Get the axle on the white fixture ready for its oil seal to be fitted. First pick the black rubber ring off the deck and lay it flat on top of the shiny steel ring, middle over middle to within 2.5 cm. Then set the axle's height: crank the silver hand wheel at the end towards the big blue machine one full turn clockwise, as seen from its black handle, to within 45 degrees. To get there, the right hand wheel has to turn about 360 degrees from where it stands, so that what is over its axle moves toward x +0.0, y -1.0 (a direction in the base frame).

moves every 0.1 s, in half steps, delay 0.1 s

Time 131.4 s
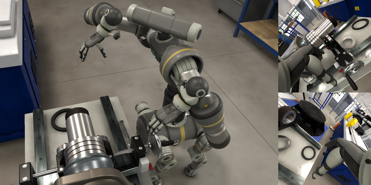C543 R462659473500600497406499465081t513490603i518589604m503589605r489590602l476588586e449646547 L528673390498600499595502532081t513510603i518411604m503411605r489410602l476412586e592696397

hold
R496510500500496500500t500503501i500497501m500496500r500496500l500497501e499500512 L502500499505496498500t500497501i500503501m500504500r500504500l500503501
R486528502500490500500t500507501i500493501m500493500r500493500l500495503e495502528 L503502497514492496500t500493501i500507501m500507500r500507500l500505503e508488499
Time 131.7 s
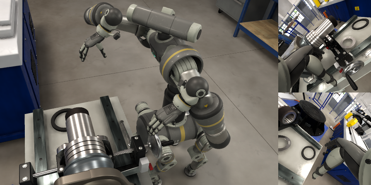C543 R462660473500600497406499465081t513490603i518589604m503589605r489590602l476588586e449646547 L528673390498600500595502532081t513510603i518411604m503411605r489410602l476412586e592696397

R473554503500482500500t500510501i500490501m500490500r500490500l500493504e492506550 L504504494525486493500t500490501i500510501m500510500r500510500l500507504e519478498
R460578505500472500500t500511500i500490500m500490500r500490500e488526560 L507504490536478488500t500489500i500510500m500510500r500510500l500506503e523466498
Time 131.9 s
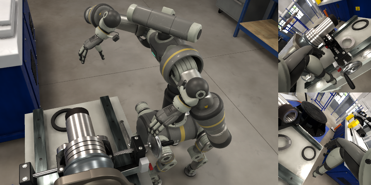C543 R460664474500600497408499460076t513495605i518583606m503584605r490584602l476584588e449646550 L529674390500600507593498536076t513505605i518417606m503416605r490416602l476416588e593695397

R451594504500466500500t500510500i500490500m500489500r500490500l501494503 L509506487545472484500t500490500i500510500m500511500r500511500l500506503e526462499
R447604504500462500500t500505500i500498500m500498500r500494500l501494502 L514508487552468483500t500490500i500510500m500511500r500511500l500507502e527464501
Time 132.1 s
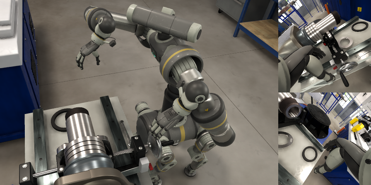C543 R455673474501600497413499450062t513502605i518577606m503577605r490577602l476580590e448648556 L530674389504597522589487543063t513498605i518423606m503423605r490422602l477420590e595692397

R445606505500462500500t501518499i500491500m500495500r500496500l500494502 L516510486552468483500t500495500i500501500m500501500r500506500l500507502e526466504
R442606506499462498500t500502500i500498500m500498500l499500500e498588554 L513510485552468483500t501484499i500507500m500503500r500505500l500508501e521470504
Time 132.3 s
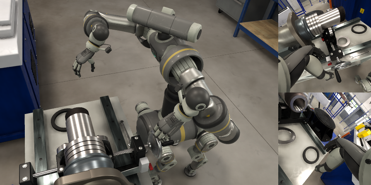C543 R449685475501600498422500438056t513506605i518574606m503575605r490573602l478574592e446656562 L532675388506591542582471549050t513493605i518430606m503429605r490429602l477426592e598688397

R445604505498462501500t500508500i500496500m500496500l499501499 L516510486553468485500t500498500i500502500m500503500r500502500l500500499e522474505
R448614501500462500500t499493500i500502500m500499500l500499500 L517518488552468483500t500499500i500504500m500505500r500502500l500498498e519484507
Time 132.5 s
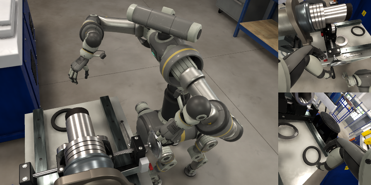C543 R443696476502600498432500427046t513512605i518570606m503572605r490572602l477573592e446665568 L533676387506580560574456552043t513485604i518431606m503429605r490431602l477432594e601684398

R447612500500460500500l500500499 L514524487552470483500t500494499i500505499l499499498e522484510
R449610503498462501500l500499500 L517528490552470483500t500501500i500501500l499501499e531478515
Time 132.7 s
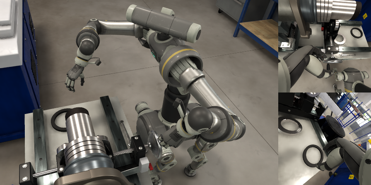C543 R436709476502600498443500418047t513511605i518570606m503571605r490572602l478570593e446674572 L534678386502567575564442550042t513487605i518433606m503432605r490432602l478431593e603682398

R454606505498466501500t500498500l499504499 L520532491552468483500l499499499e534470518
R461608506500472500500 L517538490554468483500i500498500l500499499e530478517
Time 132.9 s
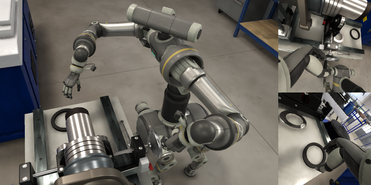C543 R432718477502600498452499412051t512508605i518571606m503571605r490572602l478569593e448679574 L536680385498554584557432545037t513483604i518435605m503433605r490433602l477432593e606680400

R471594504500482500500 L513544490554468483500
R487562501498492501500l500500499 L517548494552468483500
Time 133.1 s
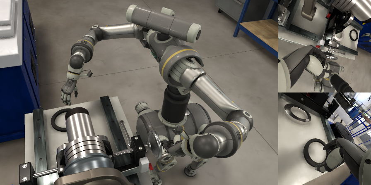C543 R428730478503600499462500407052t512507605i518571606m503571605r490572602l477571593e448685575 L538684385491537593547420537041t513487605i518434605m503433605r490433602l477431592e609677402

R501534502 L524554496552468483500
L519560494552468483500
